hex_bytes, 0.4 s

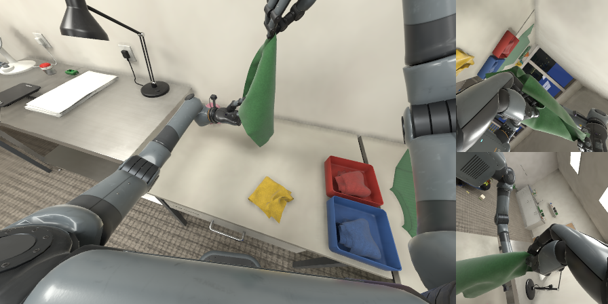R 105 107 439, -40 88 25, -86 -26 -44, 0, tips 19 45 121, 24 55 124, 6 45 123, -14 43 56. L 62 314 461, 42 -85 -32, -84 -50 21, 0, tips 16 -37 125, 24 -52 125, 6 -50 125, -13 -41 57. Base. Head 6 52. Camera 1419, 0 79 62, 100 0 0

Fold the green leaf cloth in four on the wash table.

81E7F281E8287EE86FFFF8008008008008008008008008008008008008058347DC80A7DF82FFFF8008008008008008008008008007FF7F67F4800800800800800
